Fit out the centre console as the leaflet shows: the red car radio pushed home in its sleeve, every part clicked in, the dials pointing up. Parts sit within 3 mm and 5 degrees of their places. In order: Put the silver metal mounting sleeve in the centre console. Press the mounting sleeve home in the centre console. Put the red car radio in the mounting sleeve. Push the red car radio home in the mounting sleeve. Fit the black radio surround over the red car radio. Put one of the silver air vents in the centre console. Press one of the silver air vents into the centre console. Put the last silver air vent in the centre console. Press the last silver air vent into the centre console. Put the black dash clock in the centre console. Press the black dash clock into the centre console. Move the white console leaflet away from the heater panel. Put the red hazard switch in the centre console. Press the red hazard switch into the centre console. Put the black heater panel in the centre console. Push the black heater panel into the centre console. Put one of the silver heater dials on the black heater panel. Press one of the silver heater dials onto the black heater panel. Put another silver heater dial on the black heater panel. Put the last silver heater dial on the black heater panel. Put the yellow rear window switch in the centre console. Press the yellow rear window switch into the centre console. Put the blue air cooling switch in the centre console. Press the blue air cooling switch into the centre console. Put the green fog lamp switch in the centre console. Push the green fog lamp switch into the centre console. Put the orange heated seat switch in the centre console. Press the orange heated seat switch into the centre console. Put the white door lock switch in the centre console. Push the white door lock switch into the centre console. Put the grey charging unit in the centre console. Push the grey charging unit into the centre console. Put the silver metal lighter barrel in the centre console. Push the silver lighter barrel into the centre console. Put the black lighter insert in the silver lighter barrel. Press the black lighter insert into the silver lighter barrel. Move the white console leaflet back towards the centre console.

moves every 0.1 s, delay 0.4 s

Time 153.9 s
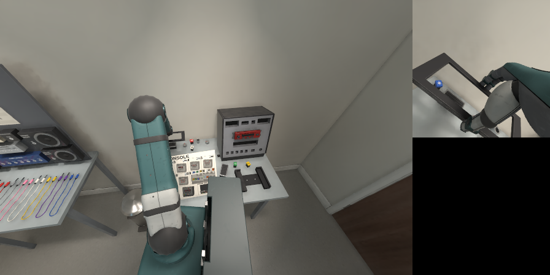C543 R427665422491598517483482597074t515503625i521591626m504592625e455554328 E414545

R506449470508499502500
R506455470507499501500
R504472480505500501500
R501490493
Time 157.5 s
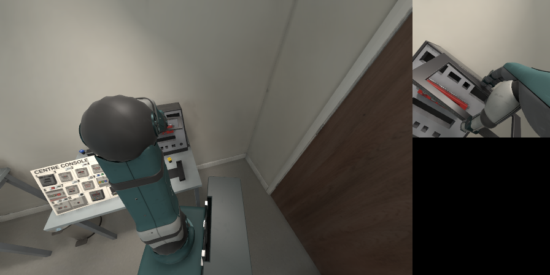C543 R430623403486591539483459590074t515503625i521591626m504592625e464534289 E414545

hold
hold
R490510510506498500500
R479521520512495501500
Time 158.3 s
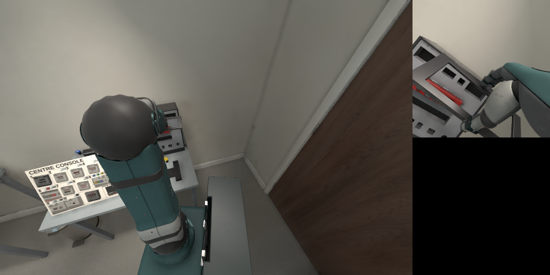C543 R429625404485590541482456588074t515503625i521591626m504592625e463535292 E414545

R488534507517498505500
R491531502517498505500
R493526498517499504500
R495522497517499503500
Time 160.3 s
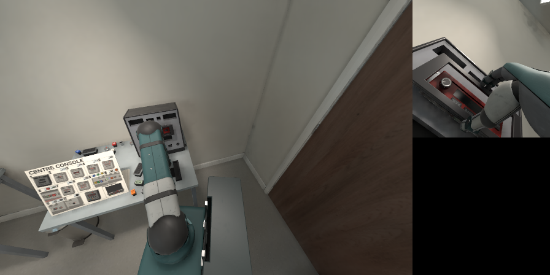C543 R408663426467524591491403523074t515503625i521591626m504592625e440593350 E414545

R500500500
R499501501
R498502504
R498502506
R498502506500500501500
R498502506
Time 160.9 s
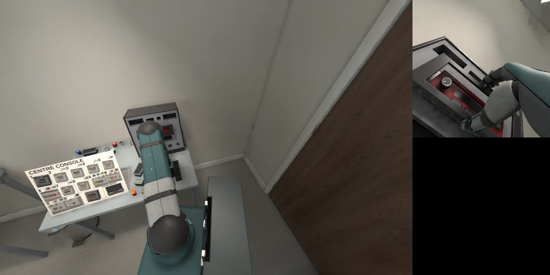C543 R408664426467524591491403523074t515503625i521591626m504592625e440593350 E414545

R498502505
R498501505
R499501504
R499501504
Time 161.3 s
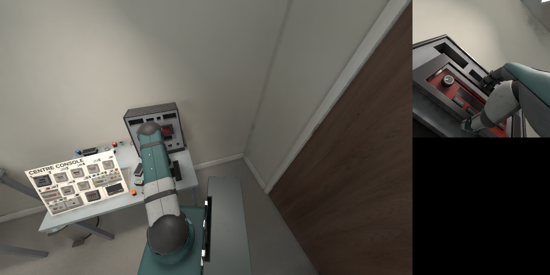C543 R407664429466524591492403523074t515503625i521591626m504592625e440595351 E414545

R499501504
R499501504
R499501503
R499501503
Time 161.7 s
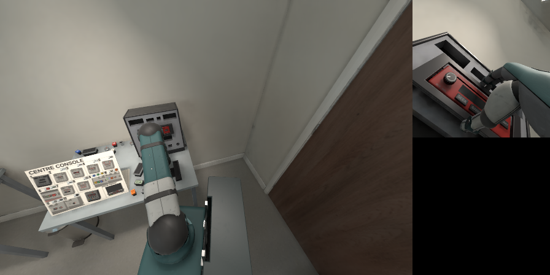C543 R406665431466524591492403523074t515503625i521591626m504592625e440596351 E414545

R499501504
R499501504
R499501504
hold
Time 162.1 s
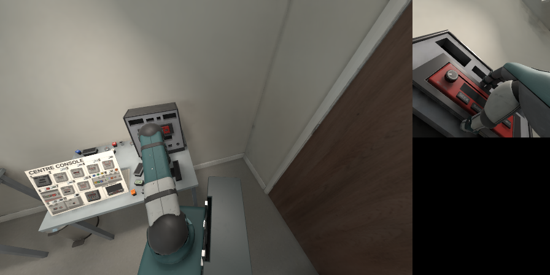C543 R406666432466524591492403523074t515503625i521591626m504592625e440597352 E414545

hold
Rt501523499i500485500m499493500
Rt500508500i500495500m500498500
Rt500499500i500501500m500501500
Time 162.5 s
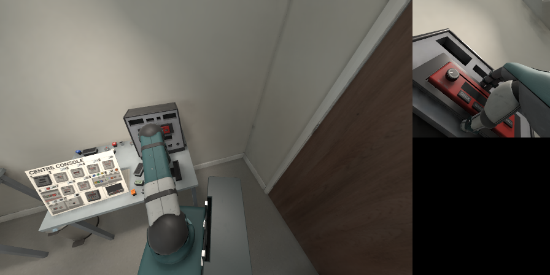C543 R405666434466524591492403523074t515503625i521591626m504592625e440598352 E414545

Rt500497500i500503500m500503500
Rt500496500i500505500m500505500
Rt500493500i500507500m500509500
R498501503t500492499i500505500m500509500
Rt500493498m500508500
R499500501t500495499
R501499495t500496499
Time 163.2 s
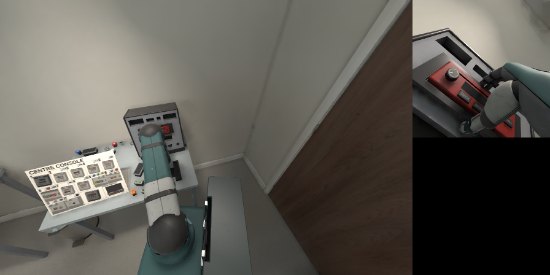C543 R406666434466524591492403523080t515499625i521595626m504594625e440598352 E414545

R502496489m500501501
R503495484t500503501m500498501
R504495484t500504501m500496500
R503497490t500504501
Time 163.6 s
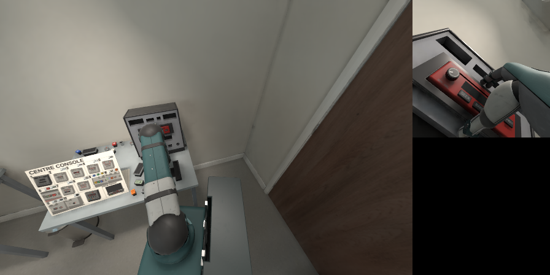C543 R406666434466524591492403522096t515491624i521600626m504603625e440598352 E414545

R501499497500500500500
hold
hold
R502497492
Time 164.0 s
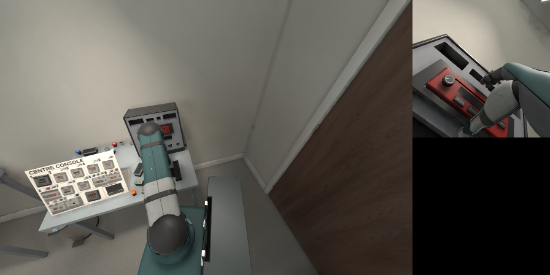C543 R407664428466524591492403523095t515491624i521600626m504602626e440594351 E414545

R503495485
R499490484498499499500
R492487487495498498500
R482482489492496497500
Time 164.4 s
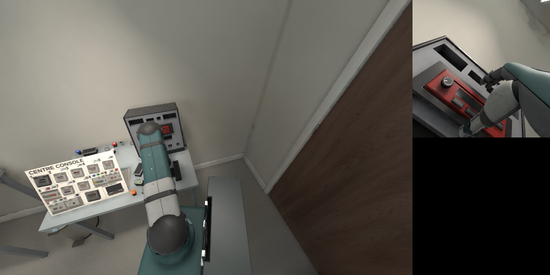C543 R407664427466524591492403523092t515493624i521600626m504600625e440594351 E414545

R473478488489494496500
R465475484487492496500
R459475480485491497500
R456474477485490496500
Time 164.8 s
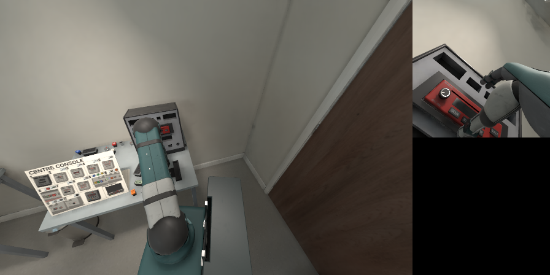C543 R406660421465529589489404527092t515493624i521600626m504600625e439587348 E414545

R455473475485490495500
R457472475485491493500
R461472478484492492500
R463468485484493492500
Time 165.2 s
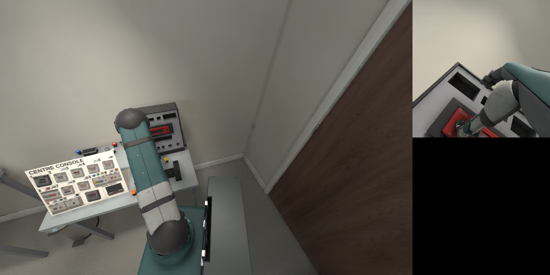C543 R390650414457548577480412543092t515493624i521600626m504600625e437570337 E414545

R467468492485495494500
R479479497490497497500
R492492498
hold
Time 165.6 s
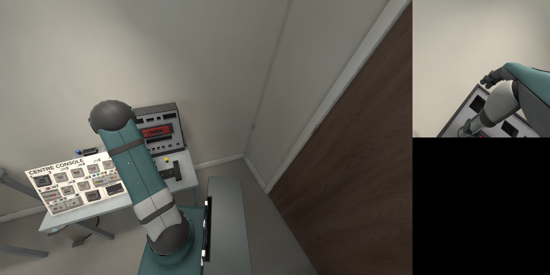C543 R373639404455567559466426558092t515493624i521600626m504600625e437553320 E414545

hold
hold
hold
B502500500
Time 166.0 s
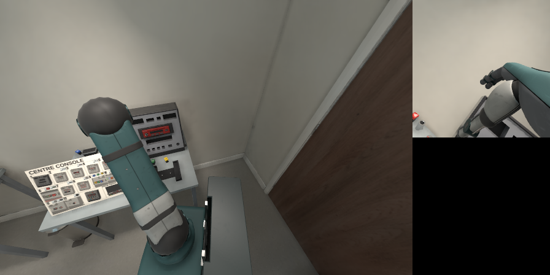C543 R366632402456575549461435565092t515493624i521600626m504600625e440547312 E414545

B509500499
B519500498
B529500497
B539500496
B547500495
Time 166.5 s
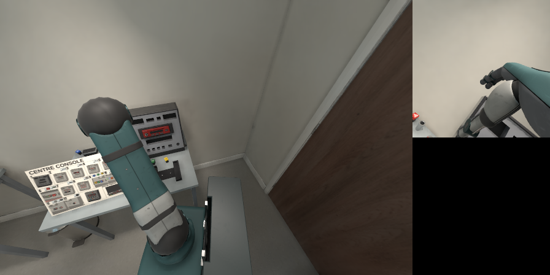C543 R366632402456575549461435565092t515493624i521600626m504600625e440547312 E414545

B555500494
B561500493
B565499493
B568499492
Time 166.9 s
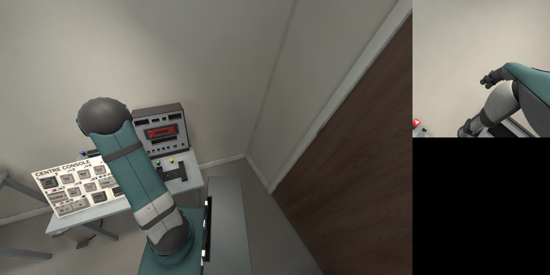C543 R366632402456575549461435565092t515493624i521600626m504600625e442547312 E414545

B570499493
B571500494
B569500494
B565500493
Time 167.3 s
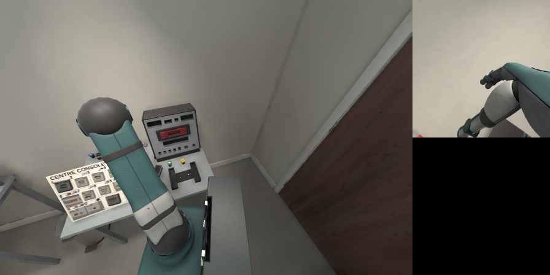C543 R366632402456575549461435565092t515493624i521600626m504600625e443547311 E414545

B561499492
B555500494
B547500496
B539500497
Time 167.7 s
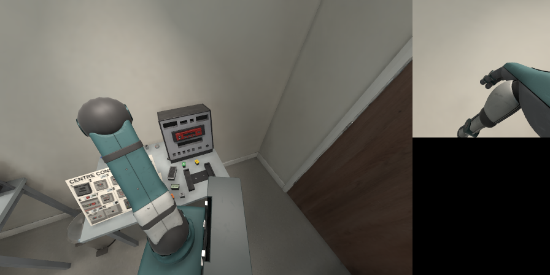C543 R366632402456575549461435565092t515493624i521600626m504600625e444547311 E414545

B530500496
B520500498
B510500499
hold
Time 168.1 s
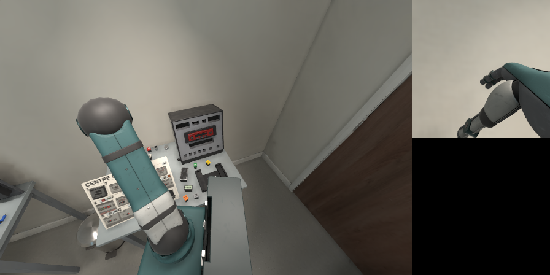C543 R366632402456575549461435565092t515493624i521600626m504600625e442547312 E414545

hold
hold
hold
hold
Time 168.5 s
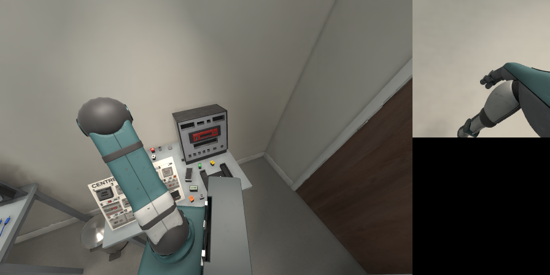C543 R366632402456575549461435565092t515493624i521600626m504600625e440547312 E414545

Rt500499500i499502500m500490500
Rt500498499i497503499m500467491
Rt500496499i495504498m501449469
Rt500496499i495504499m502457455
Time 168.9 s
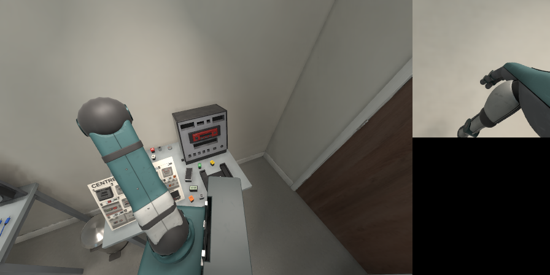C543 R366632402456575549461435565092t515493624i521600626m504600625e440547312 E414545

hold
Ri499501500
Rm501498493
Rm500499495
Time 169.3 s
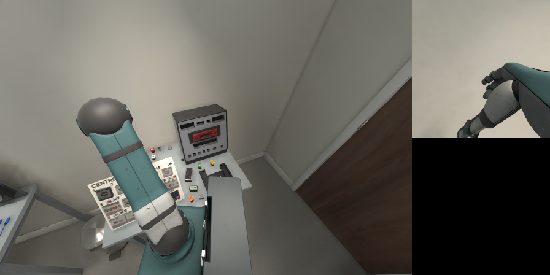C543 R366632402456575549461435565075t515490624i517603624m505556605e440547312 E414545

R501507502498500499500t500507501i500493501
R501528509491502497500t500511501i500489501m500500498
R500548515486503494500t500514501i500485501
R494556515484501490500t500512500i500487500
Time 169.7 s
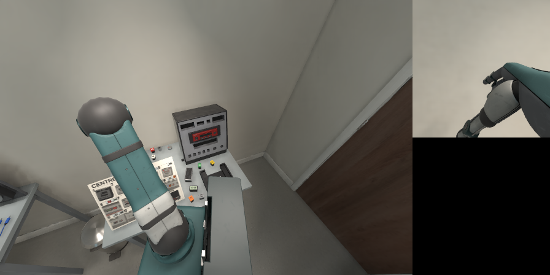C543 R366632402456575549461435565071t515488623i515605624m506544577e440547312 E414545

R488556510484499488500t500510500i500494500
R480555504484497486500t500505500i500496500
R475555502483496486500t500505500i500495500m500500499
R474554501483497487500t500501500i500498500
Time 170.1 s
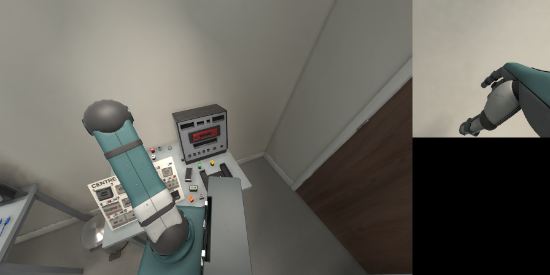C543 R366647406462584539459447574051t515501625i515591625m506543575e437552317 E414545

R475553501483500490500
R478553504483503494500
R481552507485506497500m500500501
R486545509489507499500
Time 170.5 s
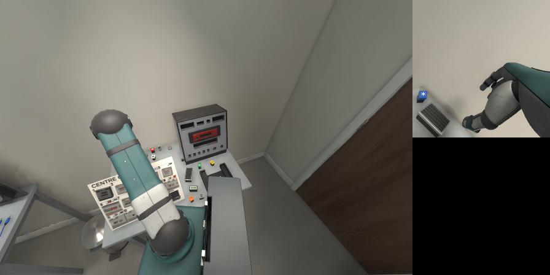C543 R358671407479597515448476582040t515509624i515584625m506543574e428564326 E414545

R489536509493507501500
R493526508496506502500
R496520507498505502500
R497514506499503502500
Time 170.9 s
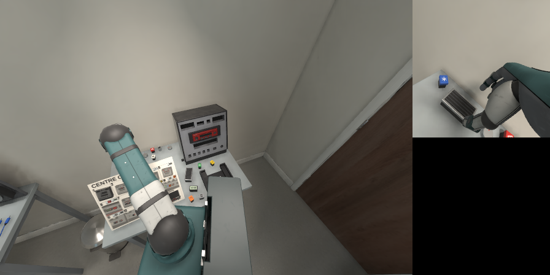C543 R349693408488599493451501587040t515509624i515585625m506543574e418585334 E414545

R498509504500502502500
R499506502500502502500
R499503501
R500502501
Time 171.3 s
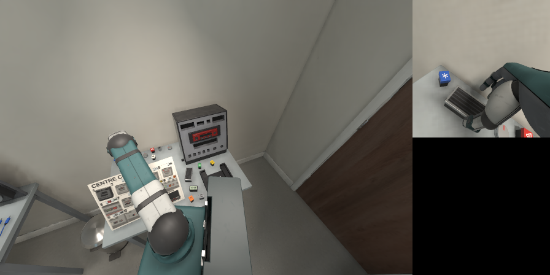C543 R346704411485598487458506591040t515509624i515585625m506543575e415599338 E414545

hold
R500500500
hold
hold
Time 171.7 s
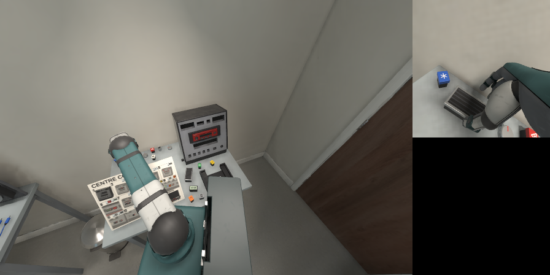C543 R346706412483598487460505592040t515509624i515585625m506543575e415602339 E414545

R500505500
R499510500
R498512500
R498511500
R499512500
R499512500
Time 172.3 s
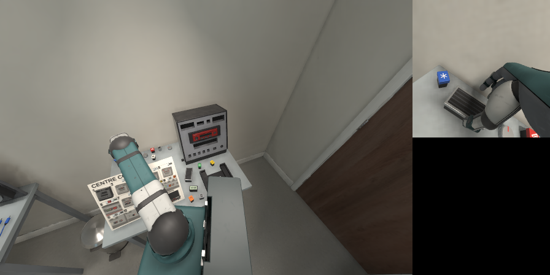C543 R346707412483598488460505592040t515509624i515585625m506543575e415603339 E414545

R499510499
R499505500
R500504500
R500503499
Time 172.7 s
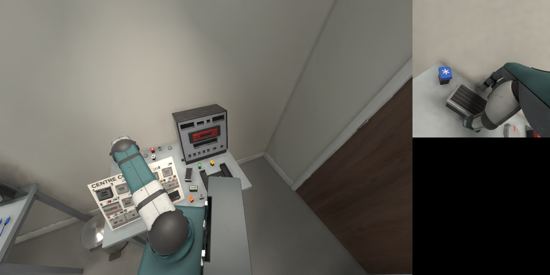C543 R345712412483598487460505592040t515509624i515585625m506543575e414608339 E414545

R500502499
hold
R500501500
hold
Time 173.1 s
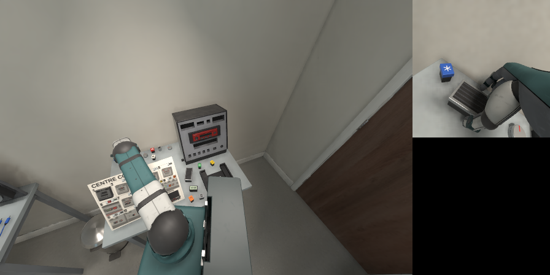C543 R345715412483598487460505591040t515509624i515585625m506543575e414611339 E414545

hold
hold
R499501500t500511500i500488500
R498501500
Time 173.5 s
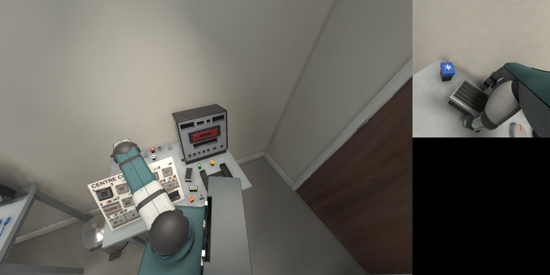C543 R344716412483598487460505591040t515509624i515585625m506543575e414611339 E414545

Rt500510500i500495500
R499500499500500500500t500502500i500496500m500500499
R501498498t501514498i502484497m500500497
R502497496t502525494i503472493
R502499495t503529492i504470491m500500497
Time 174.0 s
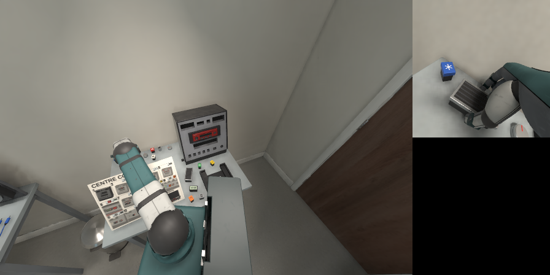C543 R344717412483598487460505591030t515515625i515577625m506543575e414612339 E414545

R502502494t503532491i504468490m500500497
R501503497m500500497
R500501499m500500497
Rt502530492i503469491m500500497
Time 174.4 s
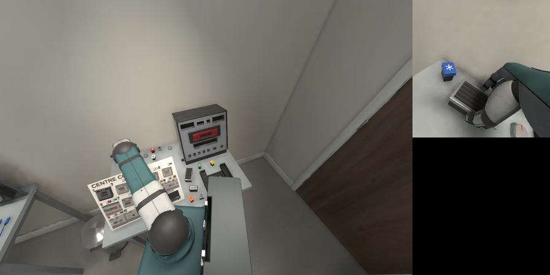C543 R344716411483598487460505591028t515516625i515576625m506543572e414610339 E414545

Rt502527493i503471492m500500497
Rt502520496i502479495
Rt501507499i501493499m500500501
Rt500499500i500501500m500500502
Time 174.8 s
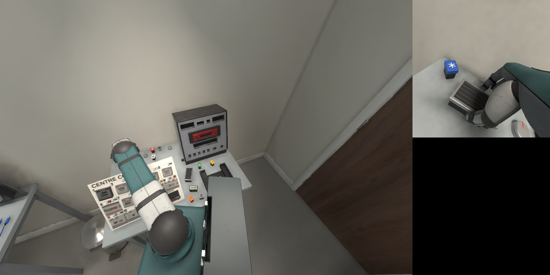C543 R345717410483598487460505591027t515517624i516576625m506544569e413610339 E414545

Rt500497500i500503500
Rt500496500i500505500
Rt500491500i500509500m500500503
Rt500493500i500507500m500500505
Rt500497500i500503500m500500505
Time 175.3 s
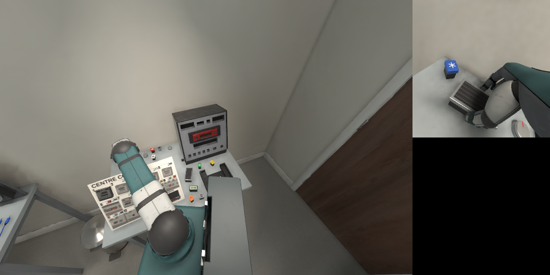C543 R345717409483598487460505591029t515516624i515577625m506543567e413610339 E414545

R500499500
R501493501m500500502
R503487502
R504483501
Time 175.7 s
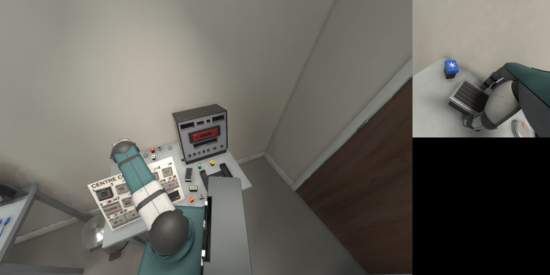C543 R345717409483598487460505591041t515508624i515585625m506543571e413610339 E414545

R505483498
R506481495
R507483492
R505489494
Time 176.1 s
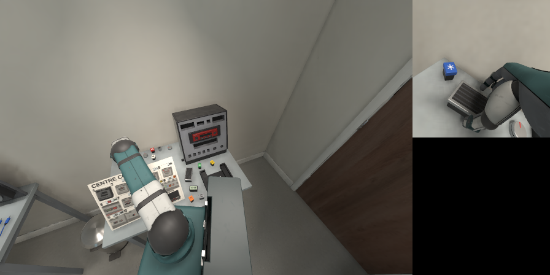C543 R345714410483598487460505591041t515508624i515585625m506543574e414607339 E414545

hold
R500500499
hold
hold
